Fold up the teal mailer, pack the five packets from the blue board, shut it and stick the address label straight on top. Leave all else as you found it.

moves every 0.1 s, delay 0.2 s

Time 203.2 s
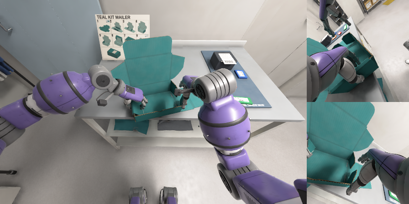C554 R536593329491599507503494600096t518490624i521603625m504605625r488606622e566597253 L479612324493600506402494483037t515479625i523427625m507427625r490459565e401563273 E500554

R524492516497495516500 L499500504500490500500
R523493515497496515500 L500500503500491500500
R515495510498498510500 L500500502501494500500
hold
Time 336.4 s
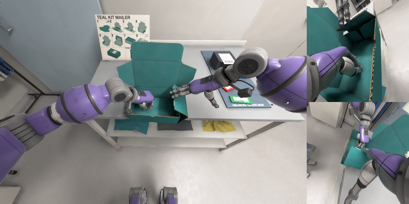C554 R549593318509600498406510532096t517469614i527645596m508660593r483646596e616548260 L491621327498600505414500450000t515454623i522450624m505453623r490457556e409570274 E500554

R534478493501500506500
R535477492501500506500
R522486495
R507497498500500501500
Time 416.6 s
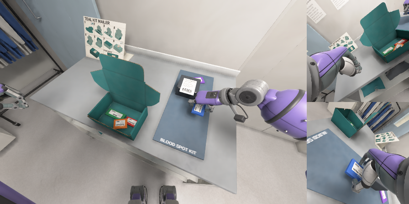C554 R550610319508598517409500542033t516514614i515579616m506545563r490543556e618556248 L384580303508598516456517412000t514454623i521449624m505453623r490457556e389570214 E500554

R465485484497499502500
R466485483497499502500
R467487482497499501500
R467491480497500501500
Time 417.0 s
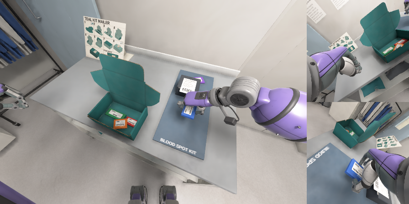C554 R537605313506599513409500541033t516514614i515579616m506545563r490543556e615559253 L384580303508598516456517412000t514454623i521449624m505453623r490457556e389570214 E500554

R466493478497500502500
R467494478497500502500
R467495480497500501500
R465496483
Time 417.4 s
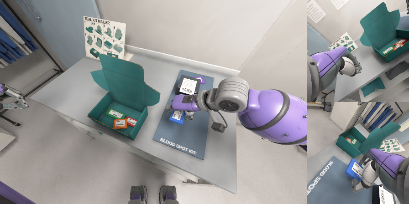C554 R523601304504599509409500541033t516514614i515579616m506545563r490543556e609566258 L384580303508598516456517412000t514454623i521449624m505453623r490457556e389570214 E500554

R463497492501499500500
R461498501504499499500
R459499505505500498500
R459500505505500497500
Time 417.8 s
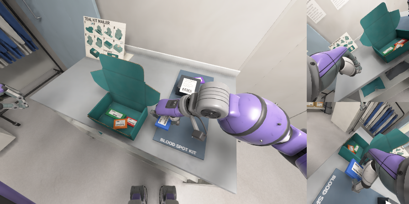C554 R505600300505599511408500540033t516514614i515579616m506545563r490543556e595576267 L384580303508598516456517412000t514454623i521449624m505453623r490457556e389570214 E500554

R460500505505500497500
R460499506505500498500
R460499510504500499500t499507499i501492498
R462500515
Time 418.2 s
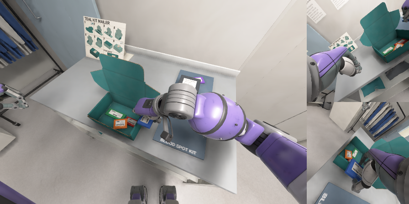C554 R490600303508598517409501541033t516514614i515579616m506545563r490543556e576581276 L384580303508598516456517412000t514454623i521449624m505453623r490457556e389570214 E500554

R463501517
R464501517
R463500517
R463500517
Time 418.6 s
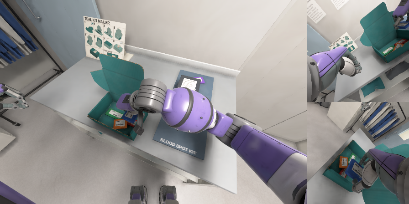C554 R474600309509598519409501541033t515514614i515579616m506545563r490543556e560581282 L384580303508598516456517412000t514454623i521449624m505453623r490457556e389570214 E500554

R463500517
R464502517
R469510519
R475519519
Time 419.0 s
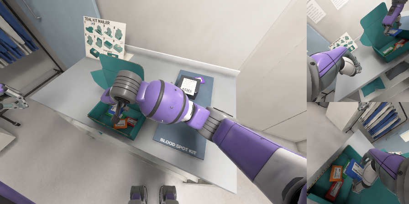C554 R456601318509598519409501541033t515514614i515579615m506545563r490543556e545578286 L384580303508598516456517412000t514454623i521449624m505453623r490457556e389570214 E500554

R485526515e490500499
R494529509
R499531505
R501532503
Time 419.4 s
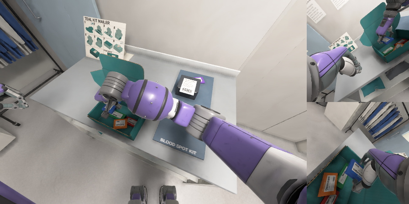C554 R451610323509598519409501541033t515514614i515579615m506545563r490543556e539578286 L384580303508598516456517412000t514454623i521449624m505453623r490457556e389570214 E500554

R502532502t501508499i501493498
R502530502
R501524501
R501517501
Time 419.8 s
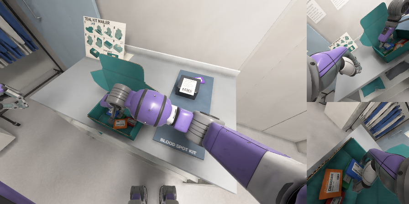C554 R451624324509598519409500541033t515514614i515579615m506545563r490543556e540582282 L384580303508598516456517412000t514454623i521449624m505453623r490457556e389570214 E500554

R500513500
R500510500
R500506500
hold
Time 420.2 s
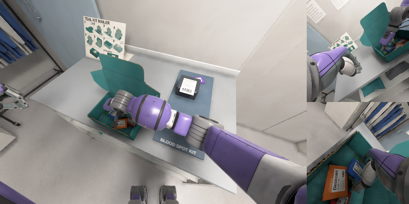C554 R451629324508598519409500541033t515514614i515579615m506545563r490543556e539583280 L384580303508598516456518412000t514454623i521449624m505453623r490457556e389570214 E500554

hold
hold
R500501499t501506499i501495499
R500499499t500502500i500498500
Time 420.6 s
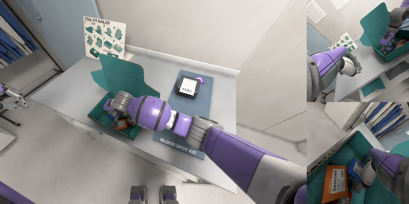C554 R451630324508598519409500540033t515514614i515579614m506545563r490543556e539584280 L384580303508598516456517412000t514454623i521449624m505453623r490457556e389570214 E500554

R500497499t500500501i500500501
R500496499t500499503i500501503
R500495500t500498504i500501504
R500496500t500499504i500502505
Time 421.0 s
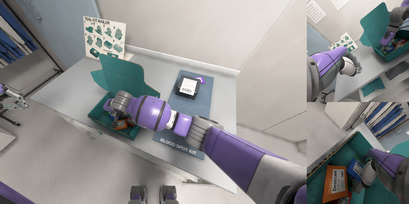C554 R451629324508598519409500540036t515512616i515581617m506545563r490543556e540583280 L384580303508598516456517412000t514454623i521449624m505453623r490457556e389570214 E500554

hold
Rt500498502i500502501m500499503r500499503
Rt500497501i500502500m500500506r500497506
Rt500496500i500503499m500500506r500497506
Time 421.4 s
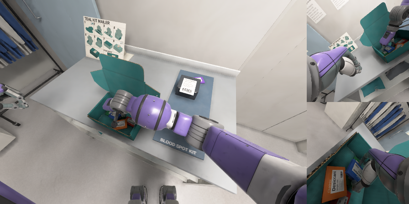C554 R451628324508598519409500541037t515511619i515583621m506544564r490543556e540583281 L384580303508598516456517412000t514454623i521449624m505453623r490457556e389570214 E500554

Ri500503500m500500506r500498506
Rm500500505r500500505
Rm500500504
Rr500500502
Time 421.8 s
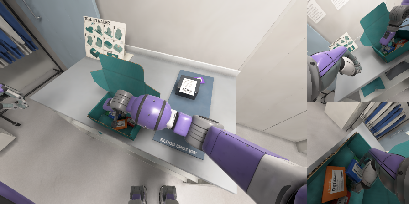C554 R451628324508598519409500541043t515508619i515586620m506544572r490540564e540583281 L384580303508598516456517412000t514454623i521449624m505453623r490457556e389570214 E500554

hold
hold
hold
Rm500500501
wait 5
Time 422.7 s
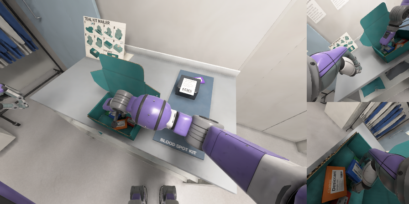C554 R451628324508598519409500541043t515507619i515587620m506544574r490540566e540583281 L384580303508598516456517412000t514454623i521449624m505453623r490457556e389570214 E500554

hold
hold
hold
hold
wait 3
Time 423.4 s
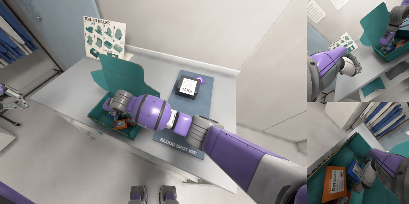C554 R451628324508598519409500541043t515507619i515587620m506544574r490540566e540583281 L384580303508598516456517412000t514454623i521449624m505453623r490457556e389570214 E500554

hold
hold
hold
hold
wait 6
